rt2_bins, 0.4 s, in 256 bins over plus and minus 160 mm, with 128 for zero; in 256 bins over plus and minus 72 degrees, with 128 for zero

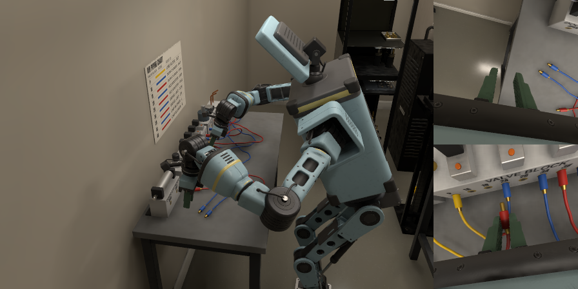R 553 -106 89, 39 2 -92, 3 -100 -1, 13. L 485 446 187, 17 0 -99, 2 -100 0, 28. Base. Camera 148 1340 916, 22 -85 -48, -97 -23 -4

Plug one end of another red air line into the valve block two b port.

0 141 103 106 128 126 126 255 128 128 128 128 128 128 189 128 128 128
